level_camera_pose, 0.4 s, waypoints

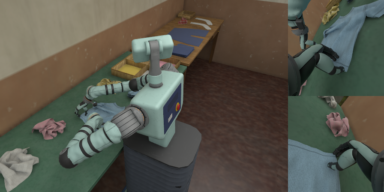R -415 995 1092, 0 100 0, -96 0 -29, 30, tips 13 18 105, 18 60 105, 3 61 105. L -277 997 955, 0 100 0, 29 0 -96, 31, tips 13 -18 104, 18 -61 106, 3 -61 106. Base. Camera 1016, 1 60 80, 100 -2 0
R396749523500600500404500471030t500500500i500500500m500500500 L431749489500600500529500404031t500500500i500500500m500500500 B500500500

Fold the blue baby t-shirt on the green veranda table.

R396751523500600500404500471030 L431751489500600500529500404031t501500500i500500499
